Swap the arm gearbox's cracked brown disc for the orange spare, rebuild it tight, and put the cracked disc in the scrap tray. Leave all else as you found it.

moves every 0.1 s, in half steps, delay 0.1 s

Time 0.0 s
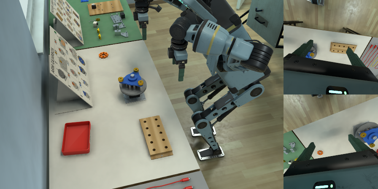C543 R494711591500600501511501401110e512678662 L531707503500600500511500401110e601668473

hold
R500496500 L500496500
R502484500e490506496 L502486500e495498491
R502470500e487504494 L502472500e492488486
R500460500e491490492 L500460500e493474491
R500452500e496480489 L500450500e496466497
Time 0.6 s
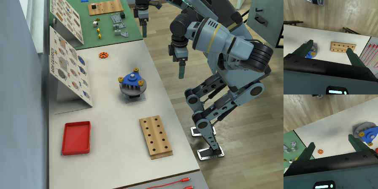C543 R494706591500600500511501401110e511678661 L532702503500600500511500401110e600667472

R502448500500500502500e500476490 L502448500500500502500e498464500
R502454500e501474492 L500454500e500464500
R500460500e501472492 L500460500e498464500
R498460500e503470494 L500462500e498462500
R498460500e503468494 L500460500e500460500
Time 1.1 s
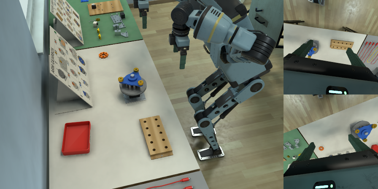C543 R495693591499600500511500401110e511671659 L532689503499600500511500401110e599657472

R500458500e503466494 L500456500e500458502
R502458500e503466494 L500458500e500460502
R500460500e505468495 L500460500e500460502
R500462500e505468495 L500462500e500460500
R500460500e507462497 L500460500e500458500
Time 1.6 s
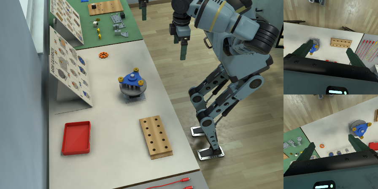C543 R495680591499600500511501401110e512660657 L532677503499600500511500401110e599644472

R498466500e506462499 L498464500e500458500
R498478500500500498500e504470501 L498476500e500462498
R498494500e502486500 L498492500500500498500e496480497
L498502500
hold
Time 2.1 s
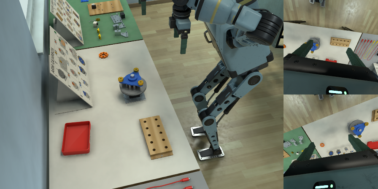C543 R494676591500600501511501401110e513655657 L531672503500600500511500401110e599637472

R500494500
hold
hold
B500501501
B502504503
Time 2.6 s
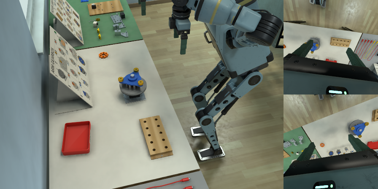C543 R494675591500600501511501401110e513654657 L532672503500600500511500401110e599637472

B503508505
B505512507
B506516510
B508519512
B509522514
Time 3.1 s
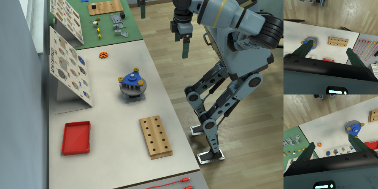C543 R493675580500600500514501401110e509654647 L533671493500600500515500401110e601637464

B510526516
B511529519
B512531520
B512532521
R500500500 B513534522
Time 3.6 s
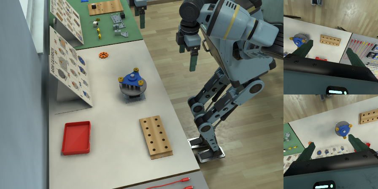C543 R491675558500600501520501402110e504654628 L536672474500600500521500402110e606637451

B514536523
B514538524
B514539525
B515539525
B515538525
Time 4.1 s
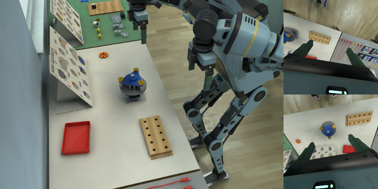C543 R491675522499600501530501405110e496654591 L545672443500600500530500405110e617637426

B515538525
B514537524
B514536523
B513535522
B512534521
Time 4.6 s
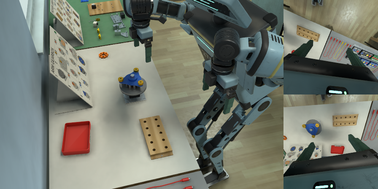C543 R493675491499600501539501408110e493654559 L554672417500600500539500408110e628637406

B512531520
B511528518
B510525517
B509523515
B508519512
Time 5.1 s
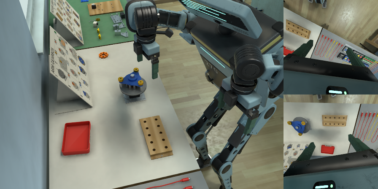C543 R498675467499600501545501411110e492654536 L563672397500600500545500411110e637637392

B506516510
B505512508
B503508505
B502504503
hold
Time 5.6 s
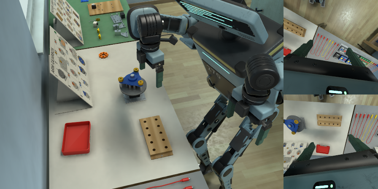C543 R500675458499600501547501412110e492654527 L567672390500600500547500412110e641637386

hold
hold
hold
hold
R494506511500508500460e495492519
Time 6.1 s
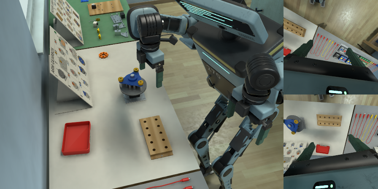C543 R499675458499600500547501412110e492654526 L567671390500600500547500412110e641637386

R485514528500516500460e487488538
R478520545500526500460e483482560
R472526556500534500460e483480574
R469528562500536500462e486478581
R469530562500536500500e490482581
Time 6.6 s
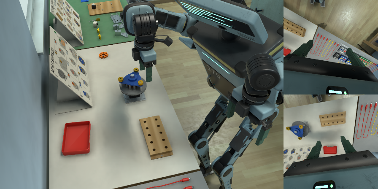C543 R493681470499600501524501403050e488650543 L567671390500600500547500412110e641637386

R469528562500538500500e491490576
R469530562500538498500e488506569
R469528562500538500500
R469530562500536500500
R469528562500536500500
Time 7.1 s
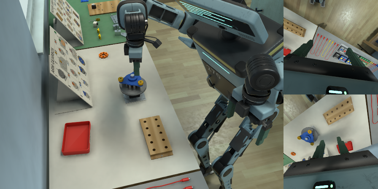C543 R486689486499600500491500400040e486650559 L567672390500600500547500412110e641637386

R469530562500536500500
R469530562500538500500
R469530562500538498500e503516563
R469530562500536500500e506514558
R469528562500536500500e507518556
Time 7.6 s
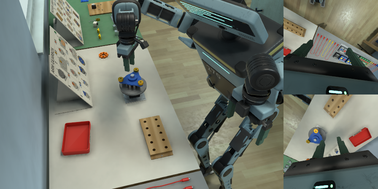C543 R477698504500600500454500411040e486656580 L567672390500600500547500412110e641637386

R469528562500536500500
R469530562500536500500
R469530562500538500500
R469530562502538500500
R469532560502536500500
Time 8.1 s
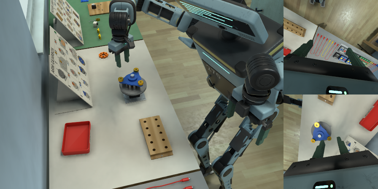C543 R469706521500600500426500432040e488663595 L567671390500600500547500412110e641637386

R473536552500536500500
R481546539500538500500e513516533
R488556524500534500500
R494550509500522500500
R498540502500512500500
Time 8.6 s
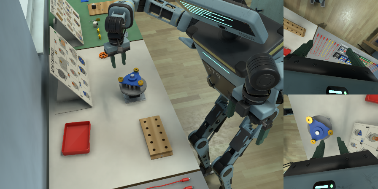C543 R464719531500600500409500458040e491669602 L567671390500600500547500412110e641637386

R500522500
hold
hold
hold
hold
R500514500
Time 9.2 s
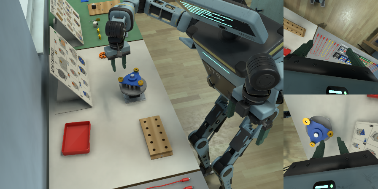C543 R464721531500600500409500460040e491670603 L567671390500600500547500412110e641637386

R500530500
R502548500
R502560500
R502558498
R502546498
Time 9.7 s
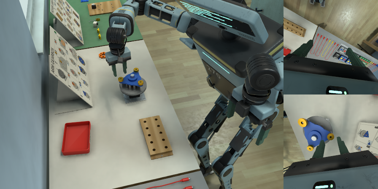C543 R465733531500600500409500460040e490675603 L567671390500600500547500412110e641637386

R500532500
R500522500
R500512500
R500504500
hold
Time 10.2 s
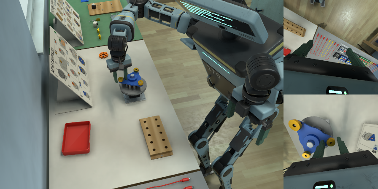C543 R465739530500600500409500459040e490677603 L567671390500600500547500412110e641637386

hold
hold
R500500500500500500460
hold
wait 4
R500500500500484500500e498496498
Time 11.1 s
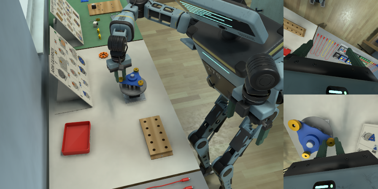C543 R465739530500600500409500459025e490677603 L567671390500600500547500412110e641637386

R500500500500456500500
R500500500500426500500
R500500500500406500500e498500500
R500500500500394500500
R500500500500390500500
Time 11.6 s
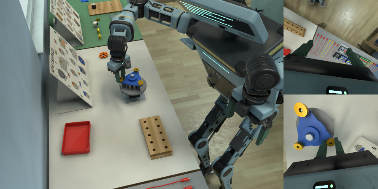C543 R465739530500600500448500415025e490677603 L567672390500600500547500412110e641637386

R500500500500400502500e498498500
R500500500500416502500
R500500502500442500500
R502500502500472500500
hold
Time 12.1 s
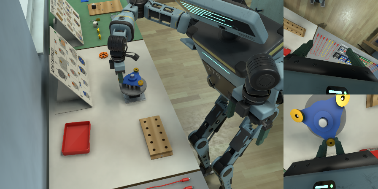C543 R465739530500600500518500402025e489677603 L567671390500600500547500412110e641637386

hold
hold
hold
R500500502500502500510
R500500502500502500505
hold
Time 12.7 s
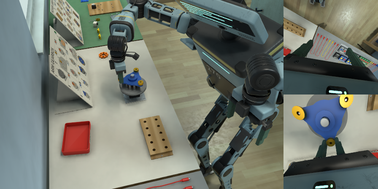C543 R465739530500600500521500402033e489677603 L567671390500600500547500412110e641637386

hold
hold
hold
R511500506
R529498519
R532498512
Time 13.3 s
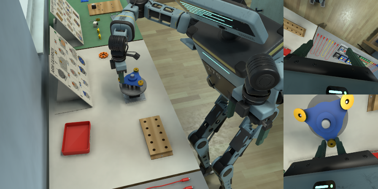C543 R466739531500600500521500402031e490677604 L567672390500600500547500412110e641637386

R524498490
R487498471
R438500469e475490455
R425500485e485492469
R454500506
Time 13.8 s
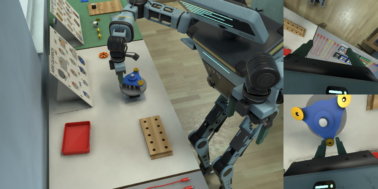C543 R461739529500600501520500402030e488676600 L567671391500600500547500412110e641637386

R505500527
R561500533
R575498515
R548500494
R493500472
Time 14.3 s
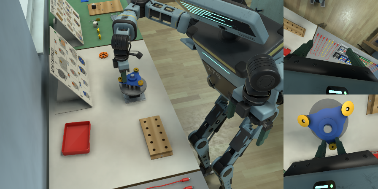C543 R470739531499600500520500402030e491677605 L567671390500600500547500412110e641637386

R439500467e475488455
R425500485
R454500508
R507500528
R561498533
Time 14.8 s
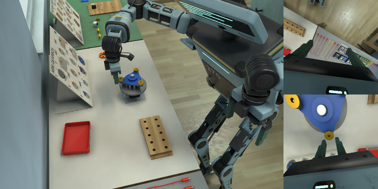C543 R460739531500600500520500402031e489677602 L567672390500600500548500412110e641637386

R575498515
R548500494
R495500473
R438502469e475488455
R423502485
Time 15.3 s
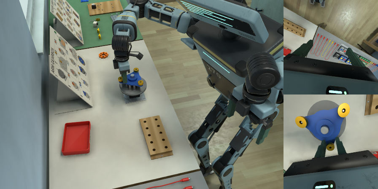C543 R465739530500600501520501402031e489676601 L567671391500600500547500412110e641637386

R452500506
R505500527
R561498533
R575498515
R550500494
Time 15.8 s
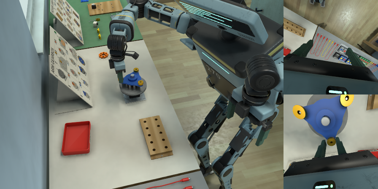C543 R466739531500600499521499402031e490677604 L567672390500600500548500412110e641637386

R494500475
R438502469e475488455
R425500485
R452500506
R505500527
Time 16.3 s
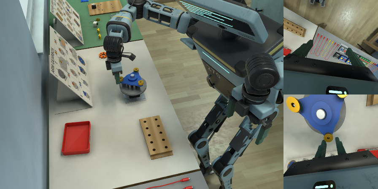C543 R459739529500600501520501402030e488676600 L567672390500600500547500412110e641637386

R561498533
R575498515
R550500494
R495500473
R439502467e475488457
